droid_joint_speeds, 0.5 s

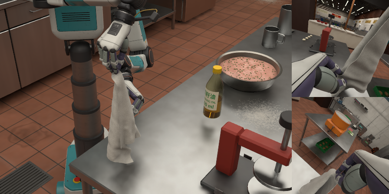R joints 103 -17 -89 46 64 -103 98, 592 148 364, -1 0 -100, 76 -64 0, 0, tips 16 46 119, 21 59 122, 4 57 122, -12 53 120, -28 56 107. L joints 3 15 -16 121 -19 -65 103, 534 173 141, 71 -41 -57, -50 -87 0, 0, tips 16 -42 124, 22 -55 121, 3 -50 124, -13 -48 120, -28 -50 106. Torso joints 505. Camera 1591 122 914, -83 10 -55, 11 99 1

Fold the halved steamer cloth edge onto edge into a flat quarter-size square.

[0.00, 0.00, 0.00, 0.00, 0.00, 0.00, 0.00, 1.00, 0.000, 0.000, 0.000, 0.000, 0.000, 0.000, 0.000, 0.000, 0.000, 0.000, 0.000, 0.000, 0.000, 0.000, 0.000, -0.03, 0.03, 0.03, 0.06, 0.03, -0.02, -0.01, 1.00, 0.000, 0.000, 0.000, -0.001, -0.015, 0.002, 0.000, 0.000, 0.000, 0.000, 0.000, 0.000, 0.000, 0.000, 0.000, 0.000]
